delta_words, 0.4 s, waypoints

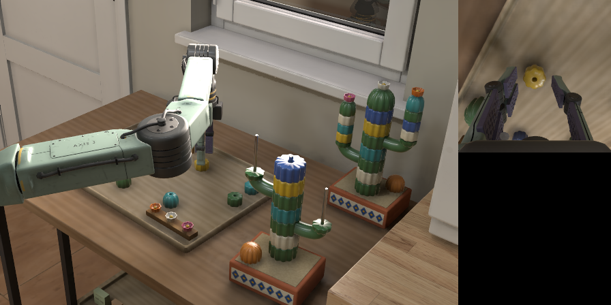R -45 807 1381, 0 100 0, -9 0 -100, 49. Base. Camera 860, 1 50 86, 100 -3 0

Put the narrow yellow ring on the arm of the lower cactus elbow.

R down 22 tipaway 0 close 21
